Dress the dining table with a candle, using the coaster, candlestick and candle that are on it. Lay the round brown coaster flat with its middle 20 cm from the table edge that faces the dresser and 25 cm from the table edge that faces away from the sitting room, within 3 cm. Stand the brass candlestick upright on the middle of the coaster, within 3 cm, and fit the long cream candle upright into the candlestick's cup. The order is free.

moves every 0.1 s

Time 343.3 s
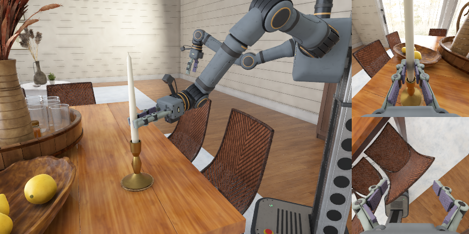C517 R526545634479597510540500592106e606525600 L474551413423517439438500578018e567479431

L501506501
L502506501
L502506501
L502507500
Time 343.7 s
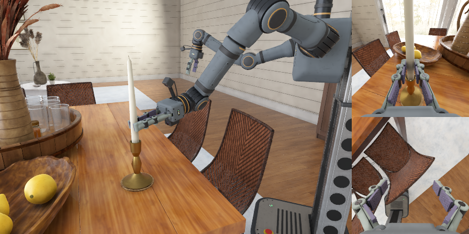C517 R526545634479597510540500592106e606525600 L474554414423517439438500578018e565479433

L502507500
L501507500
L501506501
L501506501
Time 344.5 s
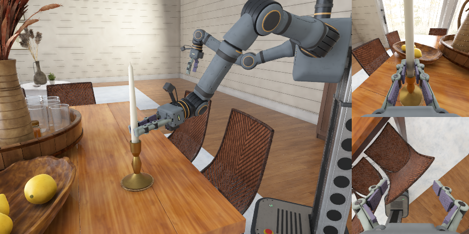C517 R526545634479597509540500592106e606525600 L474557414423516438438500578018e562482437

L501500500
hold
hold
hold
hold
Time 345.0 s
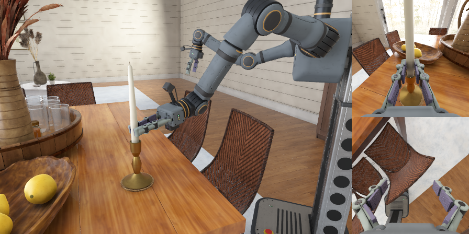C517 R526545634479597509540500592106e606525600 L474557414423517439438500578018e563481436

L501500501500500499520
hold
hold
L502500500
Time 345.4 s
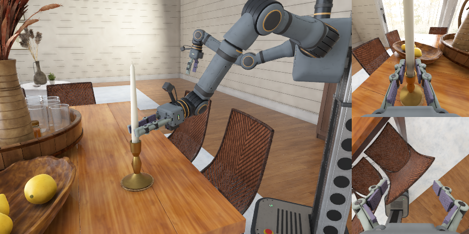C517 R526545634479597510540500592106e606525600 L474557414423518439438500578031e563481436

hold
hold
L502500501500500500513
L507498506
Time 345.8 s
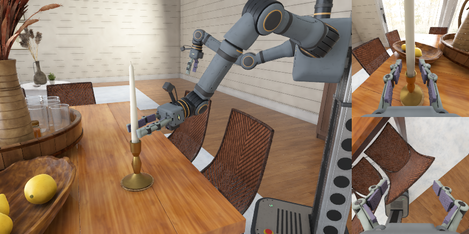C517 R526545634479597510540500592106e606525600 L474557414423518439438500578049e563481436

L515496513500500500521
L526494521
L535492527500500501515
L542491533
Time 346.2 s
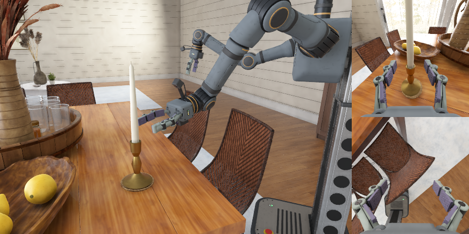C517 R526545634479597509540500592106e606525600 L483555421423518439438500578071e566479432

L545490536499500501505
L540492532
L531494525
L518496514
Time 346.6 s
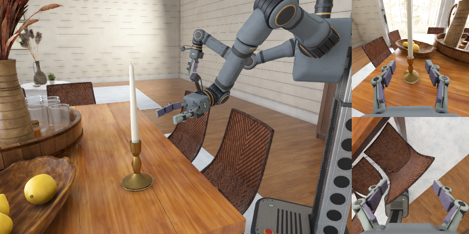C517 R526545634479597509540500592106e606525600 L496552431423518439438500578074e569477429

L509498506
hold
hold
hold
L501500501
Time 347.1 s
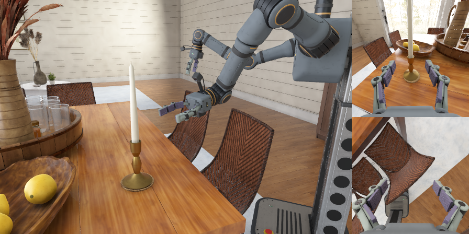C517 R526545634479597510540500592106e606525600 L497552432423517439438500578074e569476430

hold
hold
hold
hold
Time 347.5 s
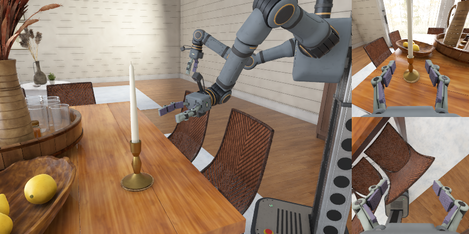C517 R526545634479597510540500592106e606525600 L497552432423517439438500578074e569476430

hold
hold
hold
hold
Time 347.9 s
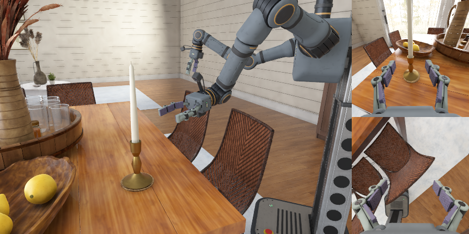C517 R526545634479597510540500592106e606525600 L497552432423517439438500578074e569476430

hold
hold
hold
hold
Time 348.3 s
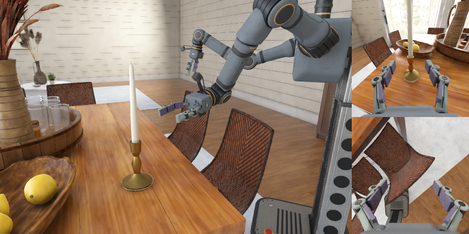C517 R526545634479597510540500592106e606525600 L497552432423517439438500578074e569476430

done
